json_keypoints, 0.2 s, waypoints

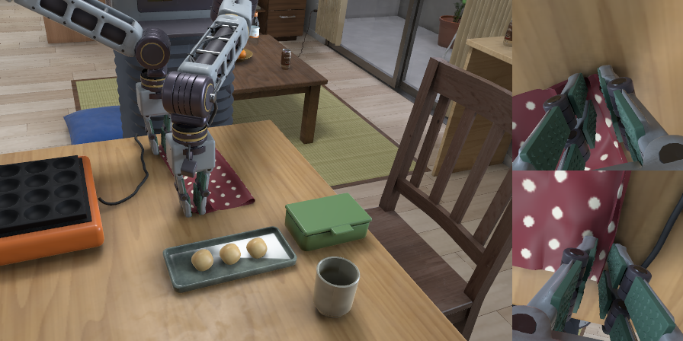R 435 -127 19, 0 1 -100, 0 -100 -1, 15. L 686 -115 19, 0 1 -100, 0 -100 -1, 16. Camera 1435 -303 589, -77 33 -54, 36 93 5
{"right": {"points": [434.3, -127.9, 138.7, 434.6, -109.7, 18.8, 434.7, -144.7, 18.6]}, "left": {"points": [686.2, -115.8, 138.8, 686.1, -132.8, 18.7, 686.0, -97.0, 19.0]}}

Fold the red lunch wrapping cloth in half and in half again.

{"right": {"points": [435.1, -125.6, 132.3, 435.4, -112.5, 12.2, 435.4, -140.0, 12.4]}, "left": {"points": [686.4, -112.5, 132.8, 686.3, -123.1, 12.8, 686.2, -102.9, 12.7]}}
